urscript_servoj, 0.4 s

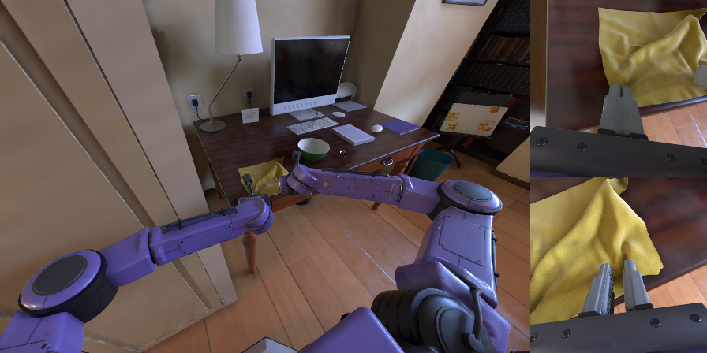R joints 107 77 68 123 25 77 52, 557 -347 23, 68 -19 -71, -27 -96 0, 17. L joints 88 -6 83 84 9 82 62, 548 -202 21, 78 -29 -56, -34 -94 0, 2. Torso joints 539. Camera 126 -38 504, 68 -34 -65, -45 -89 0
servoj([1.8589, 1.3457, 1.1915, 2.1479, 0.4432, 1.3363, 0.9086]) # right
rq_move(208) # right
servoj([1.5398, -0.0968, 1.4401, 1.4671, 0.1579, 1.4243, 1.0773]) # left
rq_move(251) # left
set_torso([0.539])

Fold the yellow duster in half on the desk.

servoj([1.9231, 1.3382, 1.2253, 2.1356, 0.5162, 1.3910, 0.8196]) # right
rq_move(255) # left
